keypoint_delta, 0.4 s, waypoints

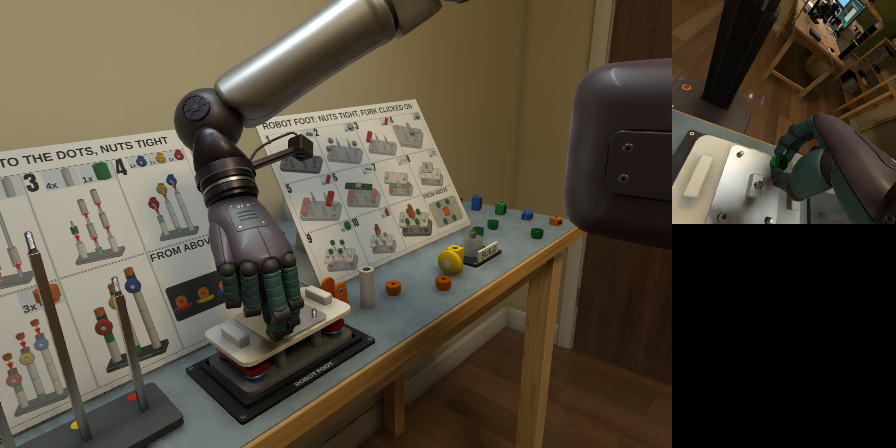R -82 252 440, 0 100 0, 48 0 -88, 14, tips 15 32 123, 23 62 124, 6 61 124, -10 40 64, -21 39 58. Base. Camera 329, -2 31 95, 100 6 0

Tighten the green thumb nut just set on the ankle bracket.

R502500499518500490485500509t504530487i498484494m499486494r500500496l500500497 B500500500
